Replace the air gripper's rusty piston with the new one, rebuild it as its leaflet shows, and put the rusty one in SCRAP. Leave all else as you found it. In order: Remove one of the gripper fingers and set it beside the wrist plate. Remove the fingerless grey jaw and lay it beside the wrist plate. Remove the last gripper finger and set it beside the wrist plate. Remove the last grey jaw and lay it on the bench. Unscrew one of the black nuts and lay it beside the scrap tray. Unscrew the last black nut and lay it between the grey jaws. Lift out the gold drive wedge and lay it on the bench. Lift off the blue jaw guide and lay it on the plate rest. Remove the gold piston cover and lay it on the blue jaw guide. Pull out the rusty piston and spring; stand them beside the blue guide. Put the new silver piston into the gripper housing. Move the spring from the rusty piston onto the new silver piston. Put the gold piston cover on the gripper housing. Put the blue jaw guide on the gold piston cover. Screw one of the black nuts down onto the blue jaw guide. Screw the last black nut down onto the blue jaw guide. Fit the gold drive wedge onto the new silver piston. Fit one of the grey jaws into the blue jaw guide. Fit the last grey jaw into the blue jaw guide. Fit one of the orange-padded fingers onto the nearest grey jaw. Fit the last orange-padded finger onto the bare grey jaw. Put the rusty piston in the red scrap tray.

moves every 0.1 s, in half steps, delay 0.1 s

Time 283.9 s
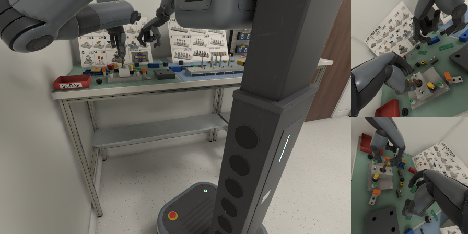C528 R471528481499600500408499540021t517521608i526572609m506544575r487540567e566435498 L441531460498600508529509405031t517477623i526429624m506429625r487460567e431500344

hold
L500510500
L497522499
L499530498
L500530500
L500526500
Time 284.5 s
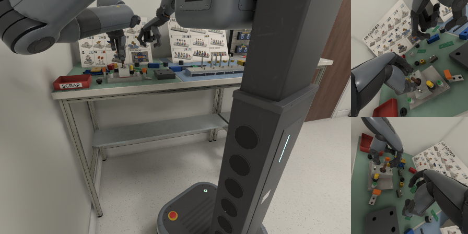C528 R471528481499600500408499540021t517521608i526572609m506544575r487540567e566435498 L441536460498600508529509405031t517477623i526429624m506429625r487460567e432501343

L500520500
L502512499t499502500
Lt499504501
Lt499506501
Lt499502501i500502500m500503500
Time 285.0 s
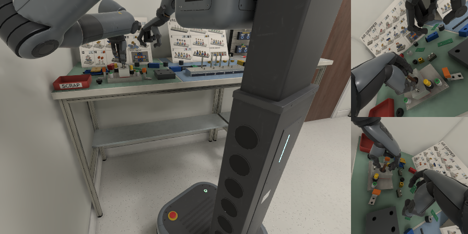C528 R471528481499600500408499540021t517521608i526572609m506544575r487540567e566435498 L441539460498600509529509405028t517473623i526429624m506429625r487460567e433502344

Lt500498501i500504500m500505500
Li500504500m500505500
Lt500497500i500504500m500505500
Lt499497500i500504500m500505500
Lt499497500i500504500m500505500
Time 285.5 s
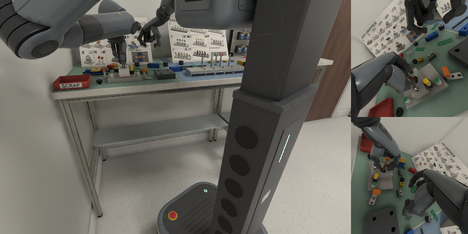C528 R471528481499600500408499540021t517521608i526572609m506544575r487540567e566435498 L441540460498600508529509405018t517470623i525434624m506436625r487460567e433502343

Lt500497500i500504500m500505500
Lt500496500i500504500m500505500
Lt500496500i500505500m500505500
Lt500496500i500505500m500505500
Lt500496500i500505500m500506500
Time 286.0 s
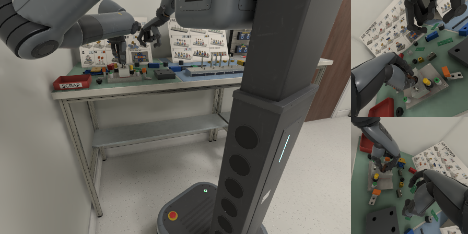C528 R471528481499600500408499540021t517521608i526572609m506544575r487540567e566435498 L441540460498600508529509405007t517465624i525440625m506443625r487460567e433502343

L500500500t500496500i500505500m500505500
Lt500499500i500501500m500501500
Lt501492497i500503498m500503497r500500498
Lt502485494i499507497m500506496r500500497
Lt502481492i499509496m500508495
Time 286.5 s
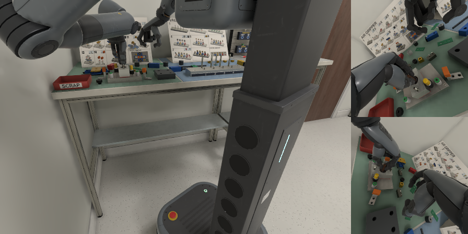C528 R471528481499600500408499540021t517521608i526572609m506544575r487540567e566435498 L441540460498600508529509405000t517461623i524443625m506448624r487460565e433502343

Lt502484493i499510496m500506497r500500497
L500498500t502485494i499512495r500500497
L500492500m500502499r500500497
L500486500t502489496i499511496m500501500r500500497
L500480500t502491497i499510497m500499501r500500497e490486502
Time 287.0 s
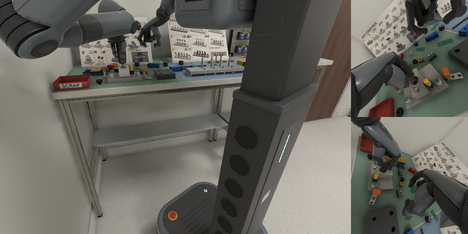C528 R471528481499600500408499540021t517521608i526572609m506544575r487540567e566435498 L441538460498600508529509405000t517459622i524442624m506451622r487460561e433502343

L500474500
L500468500r500499498
L500464500r500499498
L500462500
L500464500
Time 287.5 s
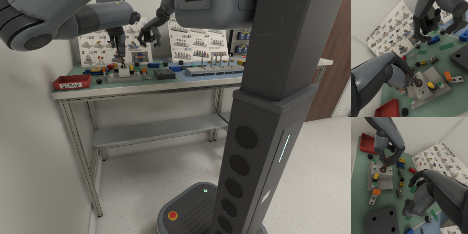C528 R471528481499600500408499540021t517521608i526572609m506544575r487540567e566435498 L441530460498600509529509405000t517459622i524442625m506450623r487459557e430498344

L500470500i499510496r500499499
L500476500
hold
hold
L502500499
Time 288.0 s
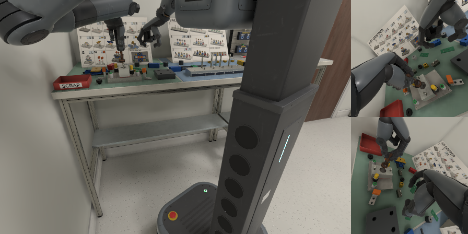C528 R471528481499600500408499540021t517521608i526572609m506544575r487540567e566435498 L441525460498600508529509405000t517459622i524443625m506450623r486458556e429497345

hold
hold
L500500500
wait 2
L487498501i499510496m500499501
L471498503502496499500
L448498504502492499500
L429500506503490497500
